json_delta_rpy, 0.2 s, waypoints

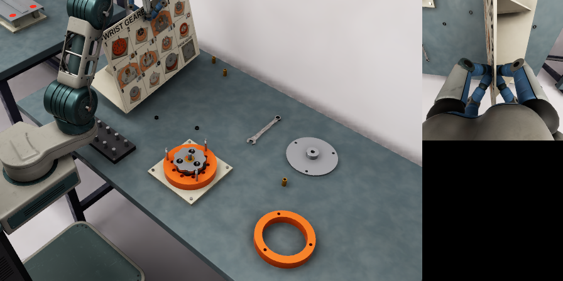R 629 63 1158, 2 -7 -100, 65 76 -4, 6, tips 0 -13 153, 11 0 152, 0 12 153, -12 0 154. Base. Camera -260 -983 1966, 52 45 -72, 66 -75 0

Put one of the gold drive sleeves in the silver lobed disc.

{"arm": {"position": {"x": 0.8, "y": -4.7, "z": -3.3}, "rotation": {"roll": -0.5, "pitch": 0.8, "yaw": 7.8}, "grip": 0.00, "thumb": {"thumb_x": 0.0, "thumb_y": 6.0, "thumb_z": -3.0}, "index": {"index_x": -12.0, "index_y": 2.0, "index_z": -7.5}, "middle": {"middle_x": 3.0, "middle_y": -13.0, "middle_z": -8.0}, "ring": {"ring_x": 11.5, "ring_y": 2.0, "ring_z": -6.0}}}
